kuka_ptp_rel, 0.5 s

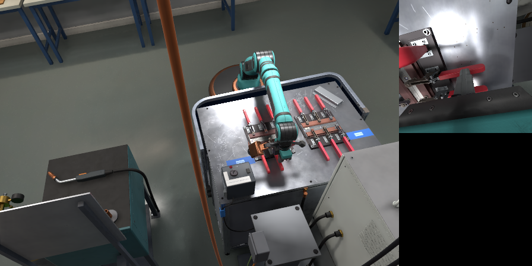R joints 23 42 49 0 89 82, 962 -389 61, 0 0 -100, 96 -26 0, 0. Base. Camera 1590 -1020 1340, -60 21 -77, 44 90 -9

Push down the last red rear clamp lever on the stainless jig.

PTP_REL {A1 -0.91, A2 -8.32, A3 8.60, A4 -0.01, A5 -0.28, A6 0.91}
